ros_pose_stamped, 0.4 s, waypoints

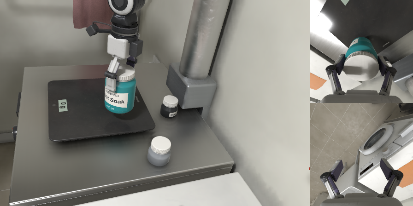R 680 -247 149, 0 0 -100, 0 100 0, 96. L 563 504 153, 1 -1 -100, 0 100 -1, 83. Camera 871 -25 528, -29 76 -58, 89 44 14
right_pose: {position: {x: 0.6802, y: -0.2470, z: 0.1486}, orientation: {x: 0.000, y: -1.000, z: 0.001, w: 0.002}}
right_gripper: {position: 0.0960}
left_pose: {position: {x: 0.5635, y: 0.5037, z: 0.1534}, orientation: {x: 0.000, y: 1.000, z: -0.005, w: 0.003}}
left_gripper: {position: 0.0829}

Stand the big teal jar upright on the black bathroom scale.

right_pose: {position: {x: 0.6795, y: -0.2469, z: 0.1491}, orientation: {x: 0.000, y: -1.000, z: 0.001, w: 0.001}}
left_pose: {position: {x: 0.4972, y: 0.5852, z: 0.1384}, orientation: {x: 0.000, y: 1.000, z: -0.001, w: 0.000}}
left_gripper: {position: 0.0680}
